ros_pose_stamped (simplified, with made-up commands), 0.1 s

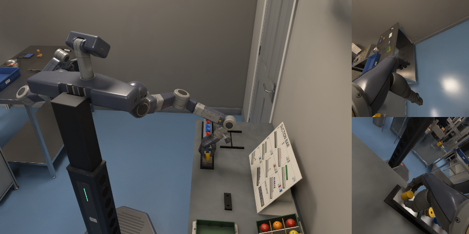R 275 -527 924, 0 -1 -100, -41 91 -1, 22, tips 15 28 125, 25 65 126, 6 65 125, -10 43 56, -22 42 51. L 426 450 1184, 0 0 -100, -82 -57 0, 96, tips 15 12 123, 21 -106 124, 4 -106 125, -13 -107 122, -28 -104 102. Base. Camera -927 -802 2023, 77 30 -56, 35 -94 -2
right_pose: {position: {x: 0.2751, y: -0.5269, z: 0.9237}, orientation: {x: -0.208, y: 0.978, z: -0.005, w: 0.000}}
right_gripper: {position: 0.0218}
right_thumb: {thumb_x: 0.0152, thumb_y: 0.0282, thumb_z: 0.1247}
right_index: {index_x: 0.0253, index_y: 0.0652, index_z: 0.1263}
right_middle: {middle_x: 0.0058, middle_y: 0.0649, middle_z: 0.1252}
right_ring: {ring_x: -0.0101, ring_y: 0.0429, ring_z: 0.0557}
right_little: {little_x: -0.0219, little_y: 0.0416, little_z: 0.0511}
left_pose: {position: {x: 0.4256, y: 0.4500, z: 1.1843}, orientation: {x: 0.886, y: -0.464, z: 0.001, w: 0.002}}
left_gripper: {position: 0.0960}
left_thumb: {thumb_x: 0.0151, thumb_y: 0.0120, thumb_z: 0.1231}
left_index: {index_x: 0.0211, index_y: -0.1057, index_z: 0.1242}
left_middle: {middle_x: 0.0040, middle_y: -0.1062, middle_z: 0.1253}
left_ring: {ring_x: -0.0125, ring_y: -0.1069, ring_z: 0.1215}
left_little: {little_x: -0.0281, little_y: -0.1044, little_z: 0.1022}
base: {forward: 0.0000, left: 0.0000, turn_left: 0.000}

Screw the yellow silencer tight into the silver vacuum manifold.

right_pose: {position: {x: 0.2739, y: -0.5274, z: 0.9232}, orientation: {x: -0.378, y: 0.926, z: -0.004, w: 0.001}}
right_gripper: {position: 0.0326}
right_thumb: {thumb_x: 0.0152, thumb_y: 0.0222, thumb_z: 0.1248}
right_index: {index_x: 0.0243, index_y: 0.0732, index_z: 0.1253}
right_middle: {middle_x: 0.0058, middle_y: 0.0719, middle_z: 0.1252}
right_ring: {ring_x: -0.0100, ring_y: 0.0419, ring_z: 0.0597}
right_little: {little_x: -0.0209, little_y: 0.0397, little_z: 0.0531}
left_pose: {position: {x: 0.4256, y: 0.4494, z: 1.1845}, orientation: {x: 0.886, y: -0.464, z: 0.001, w: 0.002}}
base: {forward: -0.0001, left: 0.0000, turn_left: 0.000}
